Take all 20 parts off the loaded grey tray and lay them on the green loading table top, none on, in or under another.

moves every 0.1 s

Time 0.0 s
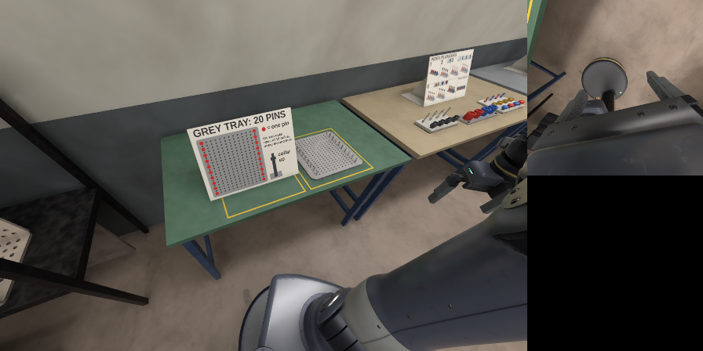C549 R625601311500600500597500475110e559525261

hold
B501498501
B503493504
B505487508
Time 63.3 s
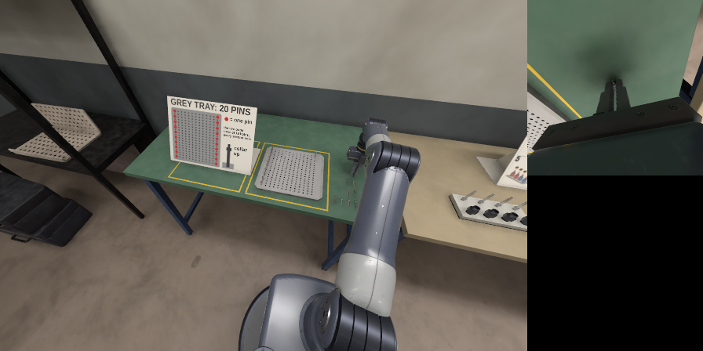C549 R606663391496598483597500475008e577579327

hold
hold
hold
R500499499500500500509
hold
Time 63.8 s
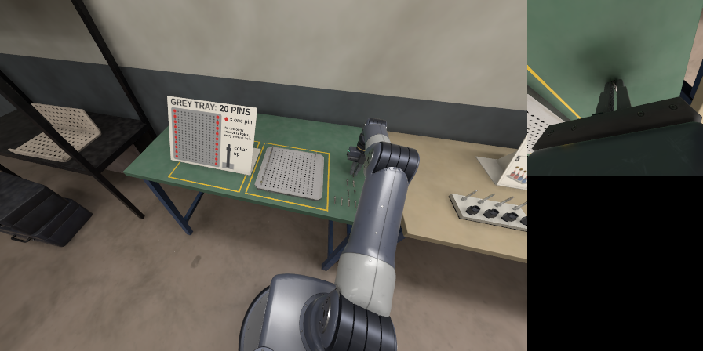C549 R606663391496598483597500475014e577580327

hold
hold
R499495500502500500500
R497488501507500499500
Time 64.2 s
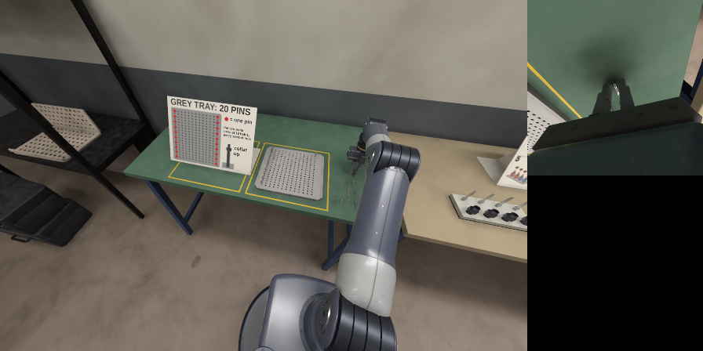C549 R606662391496599485597500475016e577579326

R490480506511500497500
R478475513514500496500
R468476520515499496500
R460479524515500496500
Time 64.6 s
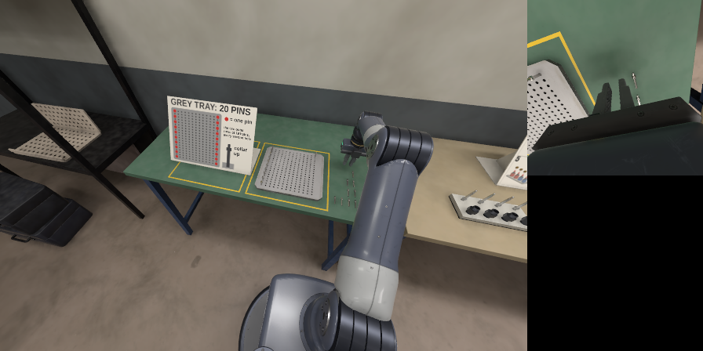C549 R595652398502600506597500476016e570564321

R456485527516500497500
R454491529516500497500
R456495529516500496500
R459497527516500496500
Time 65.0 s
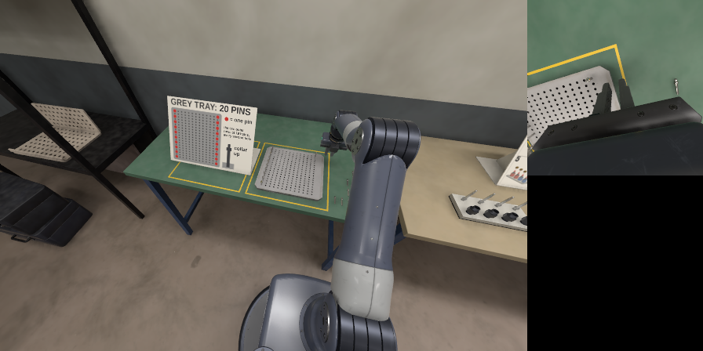C549 R576649411508595530597500476016e558557319

R466500522516500496500
R474503516516500497500
R484505509513499498500
R492503503509499498500
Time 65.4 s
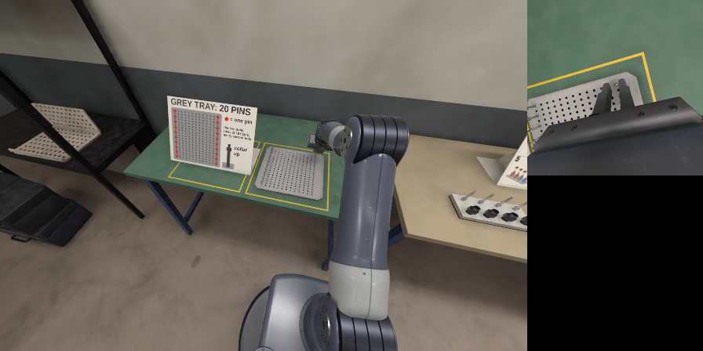C549 R566651418512587548597500476016e552555318

R498501500505500499500
hold
hold
R501508499
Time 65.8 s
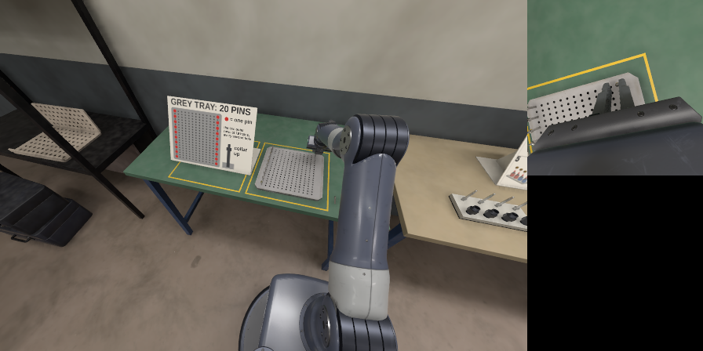C549 R566651418512585551597500476016e551554318

R501515500
R501515500
R501510500
R501505499
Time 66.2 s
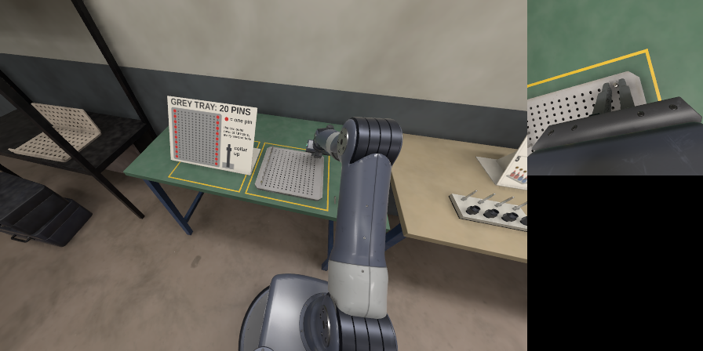C549 R566658419512585551597500476016e551558320

hold
hold
R500499499500500500491
hold
hold
